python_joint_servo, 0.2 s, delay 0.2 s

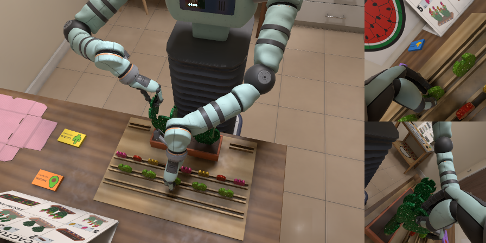R joints 46 48 -37 114 111 -88 -7, 406 -99 241, 7 3 -100, -1 100 3, 4, tips 13 30 104, 18 47 105, 3 47 105. L joints 62 10 -60 52 53 -74 79, 575 2 62, -14 0 -99, -99 -1 14, 18, tips 13 -24 105, 18 -54 106, 3 -55 105. Torso joints 322. Base. Camera 899 179 934, -53 -20 -83, -27 96 -6
right.servo_j([0.800, 0.836, -0.637, 1.983, 1.933, -1.532, -0.118])
right.gripper.move(0.004)
right.move_thumb(0.013, 0.030, 0.104)
right.move_index(0.018, 0.047, 0.105)
right.move_middle(0.003, 0.047, 0.105)
left.servo_j([1.078, 0.169, -1.052, 0.907, 0.921, -1.299, 1.378])
left.gripper.move(0.018)
left.move_thumb(0.013, -0.024, 0.105)
left.move_index(0.018, -0.054, 0.106)
left.move_middle(0.003, -0.055, 0.105)
torso.move(0.322)
base.move(0.000, 0.000, 0.000)

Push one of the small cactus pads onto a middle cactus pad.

right.servo_j([0.749, 0.802, -0.630, 1.965, 1.887, -1.535, -0.155])
right.gripper.move(0.001)
right.move_thumb(0.013, 0.033, 0.103)
right.move_index(0.018, 0.046, 0.104)
right.move_middle(0.003, 0.046, 0.105)
left.servo_j([1.074, 0.161, -1.057, 0.889, 0.909, -1.278, 1.372])
left.gripper.move(0.006)
left.move_thumb(0.013, -0.030, 0.105)
left.move_index(0.018, -0.047, 0.105)
left.move_middle(0.003, -0.050, 0.105)
